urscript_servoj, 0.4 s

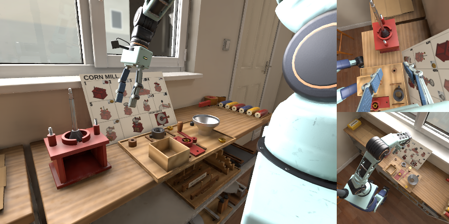R joints 33 35 15 92 11 58 -106, 538 -110 198, 5 32 -95, 98 -19 -1, 71. Torso joints 329. Base. Camera 101 312 358, 49 -81 -32, -84 -53 5
servoj([0.5765, 0.6116, 0.2688, 1.6095, 0.1998, 1.0084, -1.8444])
rq_move(123)
set_torso([0.329])
set_base([0.000, 0.000, 0.0000])

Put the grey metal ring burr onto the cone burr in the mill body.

servoj([0.4481, 0.5983, 0.1241, 1.6486, 0.0236, 0.9285, -1.6204])
rq_move(122)
